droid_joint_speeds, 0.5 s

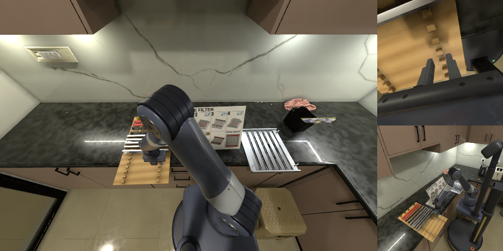R joints -54 48 99 0 34 52, 303 332 71, 0 0 -100, 3 -100 0, 27. Torso joints 575. Base. Head 0 52. Camera 16 155 786, 62 0 -78, 0 -100 0

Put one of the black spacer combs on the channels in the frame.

[0.17, 0.01, -0.23, 0.01, 0.22, -0.74, 0.76, 0.000, 0.000, 0.000, 0.000, 0.00, 0.00]
